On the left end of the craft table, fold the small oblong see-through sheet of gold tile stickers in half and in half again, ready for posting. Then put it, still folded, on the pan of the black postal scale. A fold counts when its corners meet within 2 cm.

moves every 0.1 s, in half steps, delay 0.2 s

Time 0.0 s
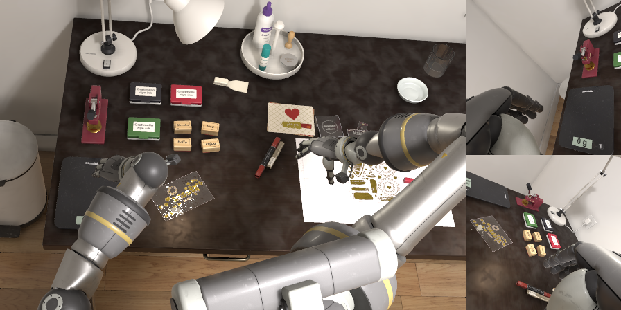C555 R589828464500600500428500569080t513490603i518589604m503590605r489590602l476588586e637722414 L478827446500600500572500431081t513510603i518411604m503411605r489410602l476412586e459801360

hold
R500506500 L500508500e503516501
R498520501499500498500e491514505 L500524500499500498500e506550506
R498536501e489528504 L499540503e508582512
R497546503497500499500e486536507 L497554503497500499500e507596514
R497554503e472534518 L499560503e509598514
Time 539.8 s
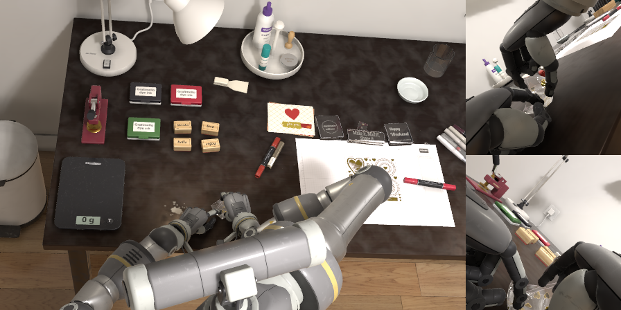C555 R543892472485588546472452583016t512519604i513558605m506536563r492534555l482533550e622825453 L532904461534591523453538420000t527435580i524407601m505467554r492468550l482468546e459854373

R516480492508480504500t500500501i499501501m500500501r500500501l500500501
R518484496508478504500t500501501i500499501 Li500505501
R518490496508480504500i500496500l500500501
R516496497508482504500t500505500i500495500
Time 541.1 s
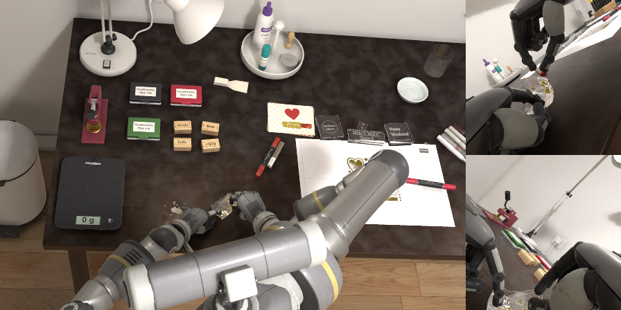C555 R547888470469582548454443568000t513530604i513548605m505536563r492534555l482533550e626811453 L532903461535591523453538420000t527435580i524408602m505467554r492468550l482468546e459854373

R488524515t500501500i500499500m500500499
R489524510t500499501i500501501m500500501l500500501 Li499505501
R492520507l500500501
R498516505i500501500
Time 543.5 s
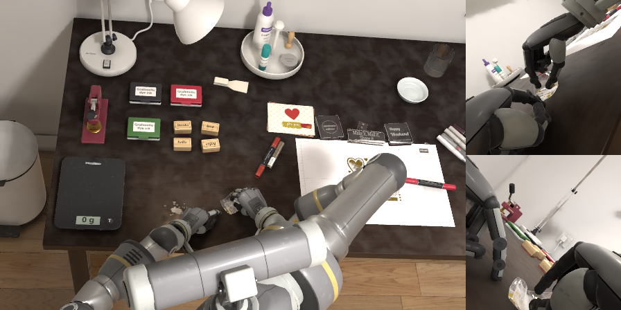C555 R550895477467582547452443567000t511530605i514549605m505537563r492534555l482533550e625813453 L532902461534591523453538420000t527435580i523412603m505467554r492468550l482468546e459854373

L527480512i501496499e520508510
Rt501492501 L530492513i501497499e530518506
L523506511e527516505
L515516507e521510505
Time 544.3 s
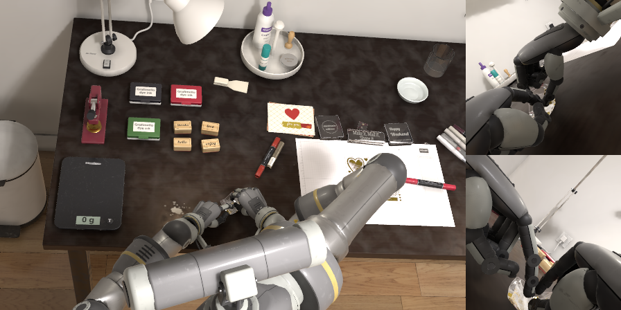C555 R550896477467582547452443567001t512530604i514549605m505537563r492534555l482533550e625813453 L540902465534591523453538420000t527435580i524408602m505467554r492468550l482468546e467857375

L500512500
hold
hold
hold
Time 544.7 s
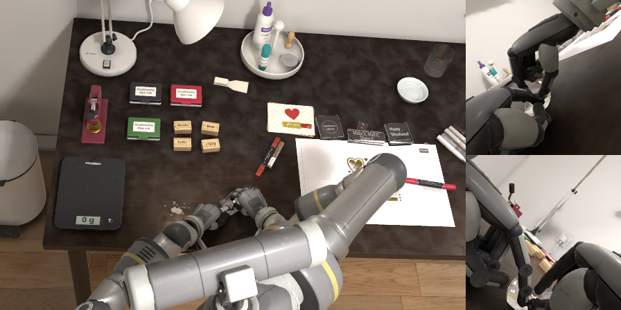C555 R550895477467582547452443567000t512530604i514549605m505537563r492534555l482533550e626813453 L540904465535591523453538420000t527435580i525406601m505467554r492468550l482468546e467857375

R500500500
R500494500 Li499503501
R503486501
R505482502t501496501 Li499504502
R510486505t500501500
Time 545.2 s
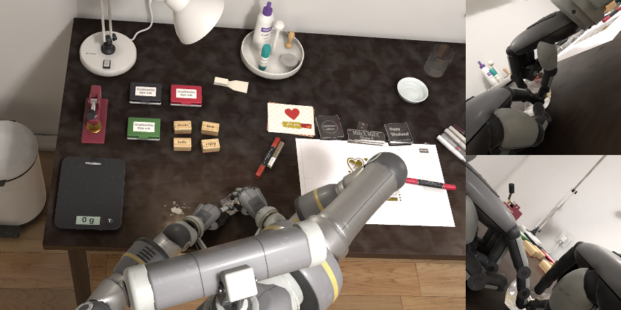C555 R550894477467582547452443567005t513525606i514549605m505537563r492534555l482533550e626811453 L540904465535591523453538420000t527435580i525406601m505467554r492468550l482468546e467857375

R513492508t500505499 Li498504502
R513502508t499506498 Li498505502
R513510506
R510514503
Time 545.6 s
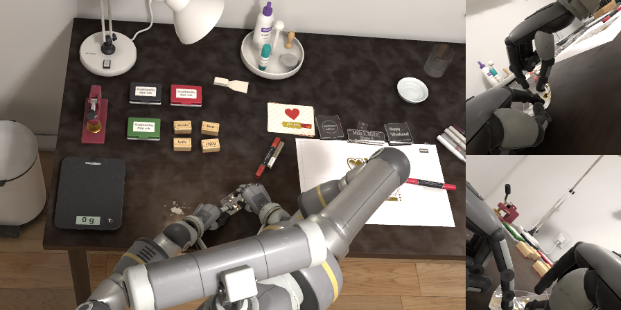C555 R553892479467582547452443567001t513529605i514549605m505537563r492534555l482533550e626808454 L540904465535591523453538420000t527435580i524406602m505467554r492468550l482468546e467857375

R505516502
R501516502 Li499505502
R500514500t499499501 Li499506502
R500510500
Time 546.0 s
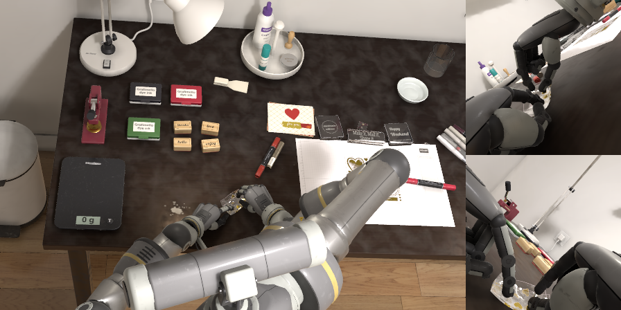C555 R554895479467582547452443567000t513531604i514549605m505537563r492534555l482533550e626810453 L540904465535591523453538420000t527435580i524406602m505467554r492468550l482468546e467857375

R500506500
Rt500496501
Li498506502
Rt500494502
hold
Rt500493502 Li499507502
R501498502t500492502
R501490502
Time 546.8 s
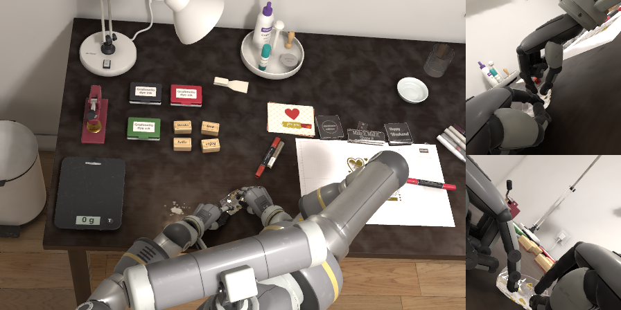C555 R554896479467582547452443567000t513533604i514549605m505537563r492534555l482533550e626811453 L540904465535591524453539420000t527435580i524407602m505467554r492468550l482468546e467857375

R503486503t500492501
R504484505
R509488507t499497500
R512492511t499499500
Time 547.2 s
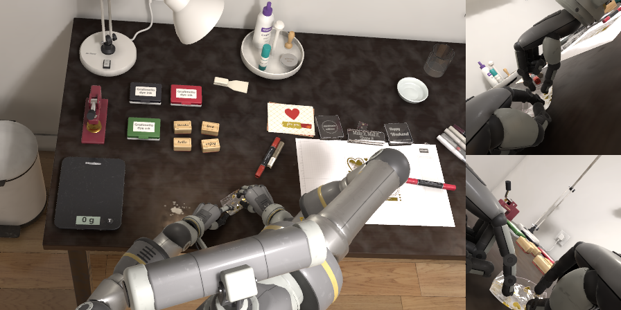C555 R555894479468582547452443567003t513527605i514549605m505537563r492534555l482533550e626807453 L540904465535591524453539420000t527435580i524407602m505467554r492468550l482468546e467857375

R512502509t500504499
R509508507t500505499
R506512504
R503514501t499503500
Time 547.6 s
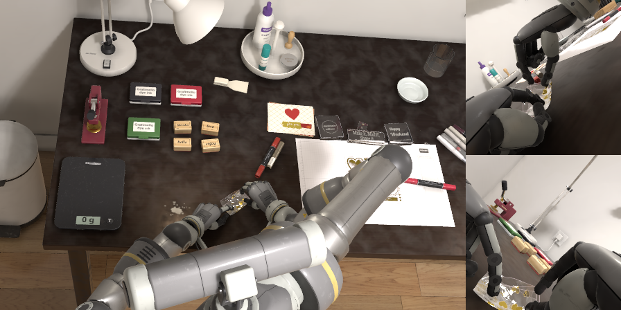C555 R557893481467582547452443567003t513527605i514549605m505537563r492534555l482533550e626805454 L540904465535591524453539420000t527435580i524408602m505467554r492468550l482468546e467857375

R502516499
R502514499
R500510500
R501506502t499497501
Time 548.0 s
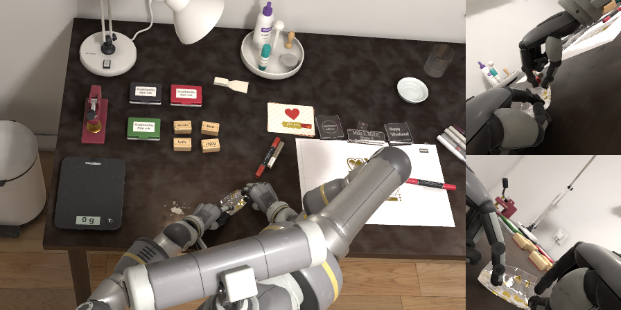C555 R557895481467582547452443567000t513533604i514549605m505537563r492534555l482533550e626808453 L540903465535591524453539420000t527435580i524408602m505467554r492468550l482468546e467857375

R501504502t499496501
hold
Rt499495501 Li498507503
hold
Rt499494501
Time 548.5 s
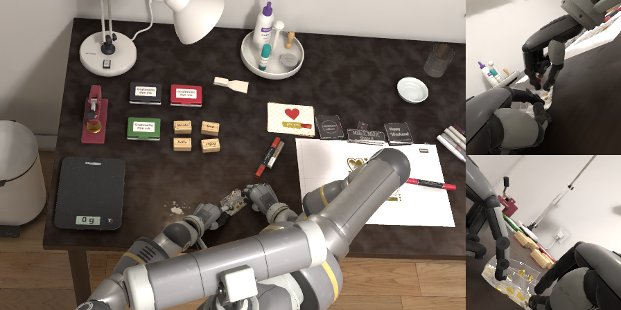C555 R558896481467582547452443567000t513533604i514549605m505537563r492534555l482533550e626808453 L540903465535591524453539420000t527435580i524407602m505467554r492468550l482468546e467857375

R500498500t498494501 L497506499i499507502
R500492500t498492501i499502500
R498486501t498492501
R499480503t499493500
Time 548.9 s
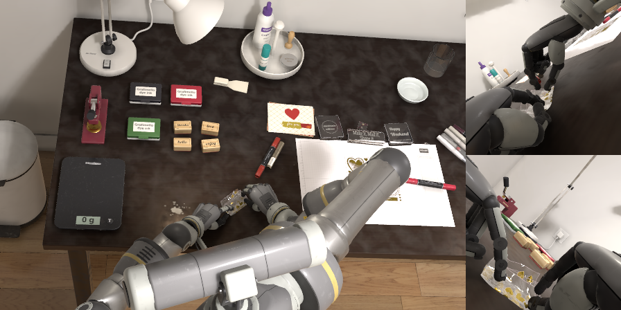C555 R558895481467582547452443567001t513529604i513549605m505537563r492534555l482533550e626807453 L540903465535591524453539421000t527435580i524408602m505467554r492468550l482468546e467857375

R502476499497500499500t499495500i500502500
R506472498t500497500i500502500
R507468495495500498500t501500500i500503500
R511464494492500494500t501501500i499503500
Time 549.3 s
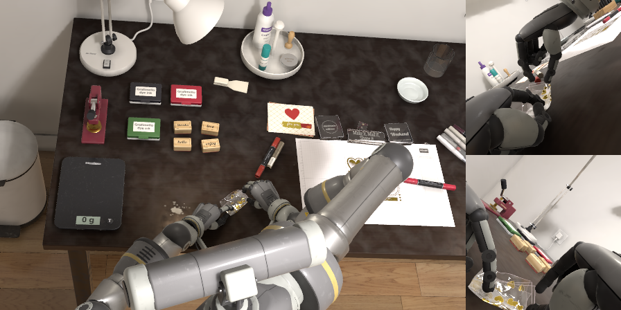C555 R558889481468583546452444568009t511522605i513551605m505537563r492534555l482533550e626801454 L540903465535591524453539420000t527435580i524408602m505467554r492468550l482468546e467857375

R512462492491500493500t501500500i499504500
R509464490488500489500t501500500
R504468494485500488500t500498500i500504500
R499472496486500490500t500498500
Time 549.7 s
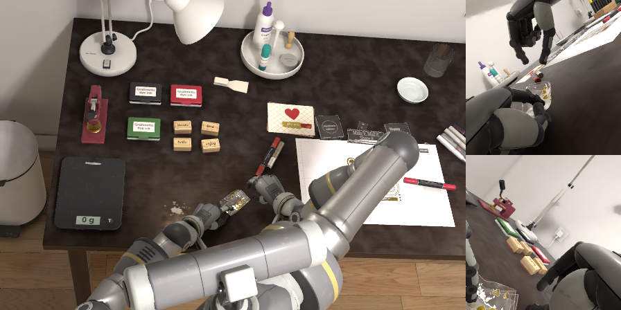C555 R561882479473588540449452571010t513523605i513555605m505537563r492534555l482533550e624788453 L540903465535591524453539420000t527435580i524408602m505467554r492468550l482468546e467857375

R497484497492500494500
R500496500 Li499506502
R501500502498500501500
hold
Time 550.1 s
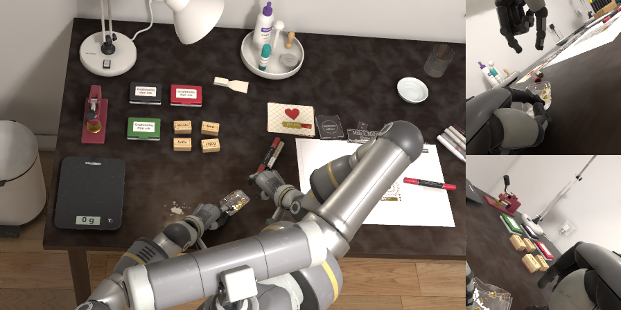C555 R561878478477591534447459574013t512521605i513557605m505537563r492534555l482533550e623780451 L540903465535591524453539420000t527435580i524408602m505467554r492468550l482468546e467857375

R500500500
hold
L499502498
L499498498
L500494500i499505501
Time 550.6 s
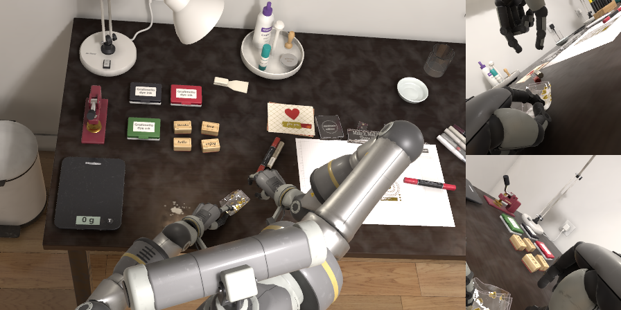C555 R561878478477592533447460575013t512521605i513557605m505537563r492534555l482533550e623780451 L540903465535591524453538420000t527435580i524409602m505467554r492468550l482468546e467857375

L498492501
L500492500i500502500
L500490500i500499500
L500488500
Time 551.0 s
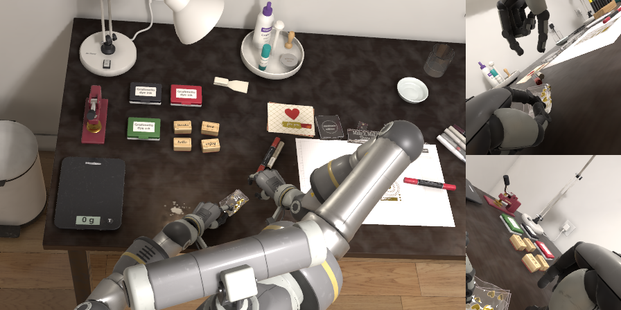C555 R561878478477592533447460575013t512521605i513557605m505537563r492534555l482533550e623780451 L540902465534591523453538420000t527435580i523413603m505467554r492468550l482468546e467857375

L500486500i500498500
L500486500i500498500
L497486499i501498499
L494484496i501498499
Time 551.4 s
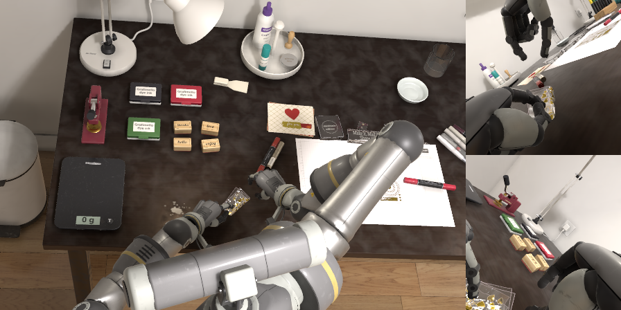C555 R561878478477591533447460575013t512521605i513557605m505537563r492534555l482533550e623780451 L540899465534591523453538420000t527435580i524410603m505467554r492468550l482468546e466856375

L492482494
L486484490
L478490485
L463498479
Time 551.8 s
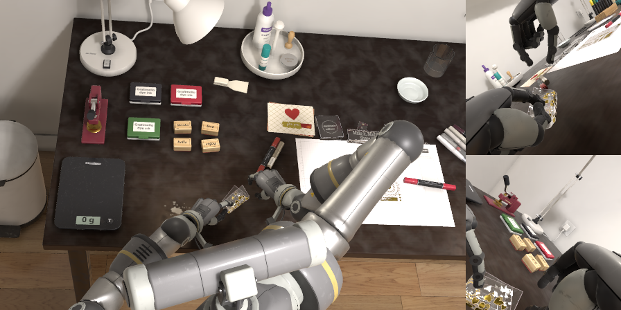C555 R561878478477591533447460575013t512521605i513557605m505537563r492534555l482533550e623780451 L537895463534591523453538420000t527435580i524408602m505467554r492468550l482468546e463856374

L452504479
L450514484
L456518488
L472514493
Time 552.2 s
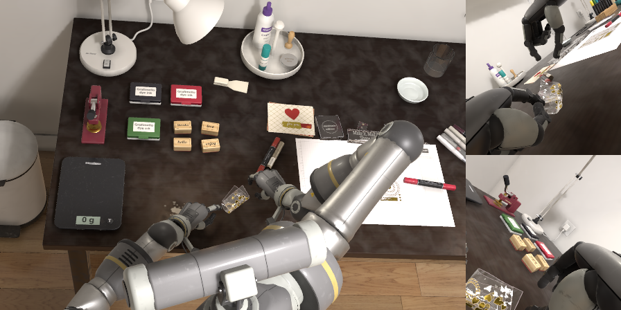C555 R561878478477591533447460575013t512521605i513557605m505537563r492534555l482533550e623780451 L528896459534591523453538420000t527435580i524408602m505467554r492468550l482468546e455854369

hold
hold
hold
R492500503490498491500 L488500502
R483498506479496484500 L476502504501500502500
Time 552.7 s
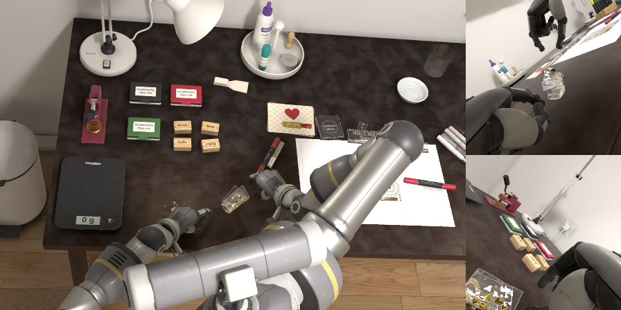C555 R561878478477592533447460575013t512521605i513557605m505537563r492534555l482533550e623780451 L524898458534591523453538420000t527435580i524408602m505467554r492468550l482468546e453853367

R477496506472496480500 L470504506505498507500
R475498507471496478500 L470504506507494513500
R472500510471496478500 L471502508507492514500
R470500511474496480500 L475502509508494512500
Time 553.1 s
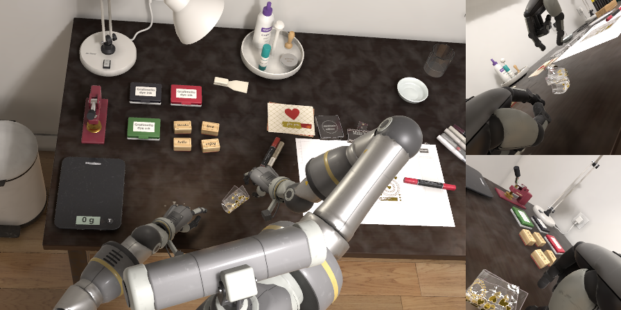C555 R557878479488598517441479578013t512521605i513557605m505537563r492534555l482533550e618773452 L519898459530592525452538420000t527435580i524408602m505467554r492468550l482468546e451852366

R480500505483498487500e468484511 L486500507505496507500
R494500500e514510497 Le498498501
Re535524490 L502500499501500502500
Re535526490
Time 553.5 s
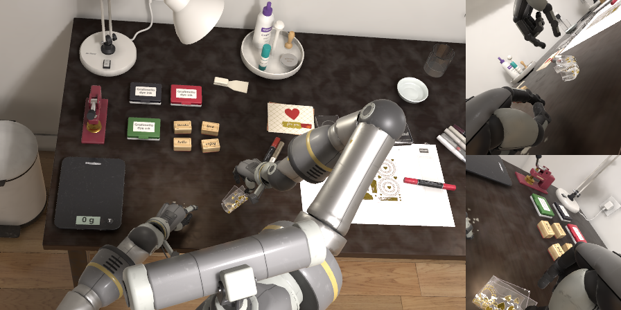C555 R553879480500600501438499579013t512521605i513557605m505537563r492534555l482533550e612770455 L515898461523593530453537420000t527435580i524408602m505467554r492468550l482468546e451854365

Re533526491
Re532526489
Re530528487
Re528528488
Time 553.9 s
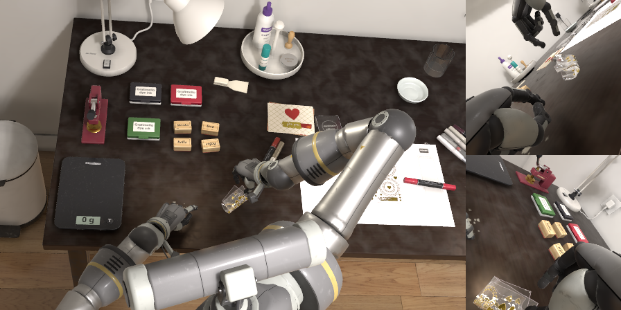C555 R553878480500600502438499579013t512521605i513557605m505537563r492534555l482533550e619776452 L515898461522593531453538420000t527435580i524408602m505467554r492468550l482468546e451854365

R498500501e526526489
Re526526489
Re524526489
Re522526490
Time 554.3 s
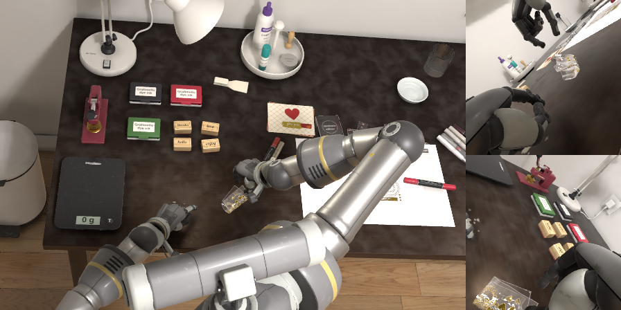C555 R553878480500600501438499579013t512521605i513557605m505537563r492534555l482533550e625782450 L515898461522593531453538420000t527435580i524408602m505467554r492468550l482468546e451854365

Rt500502500e521526488
R491502503494498494500t500503500i500499500
R475504509482496485500t501507498i501495499m500500499r500500499l500500499 L498500501
R466506512473496478500t500501500i500499500r499500500e480550533
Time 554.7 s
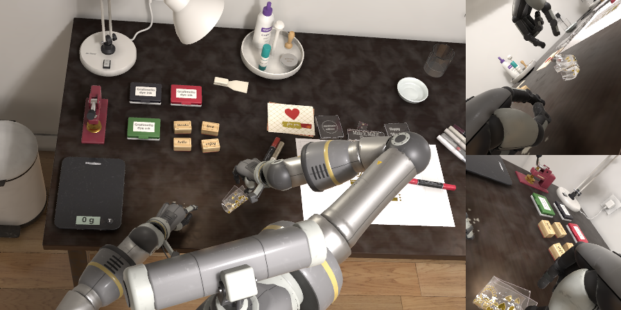C555 R552879480501600500438501578012t512523605i513557605m505537563r492534555l482533550e628788449 L515898461522593530453537420000t527435580i524408602m505467554r492468550l482468546e451854365

R465508510472496476500t500499500
R468512505473496478500i499501501r500500501
R470516504470496476500m500500501l500500501
R472516506472496476500t500499500
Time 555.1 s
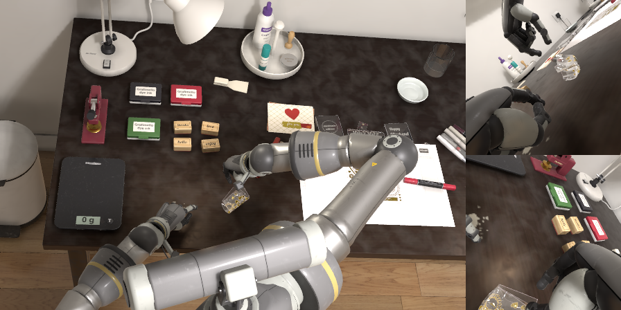C555 R546880481516597482438524575009t513524604i513556605m505537562r491534555l482533550e624803455 L515898461522593531453538420000t527435580i524408602m505467554r492468550l482468546e451853365

R478518504472496476500
R482520502474496475500
R485522501474494475500
R493524498475496477500
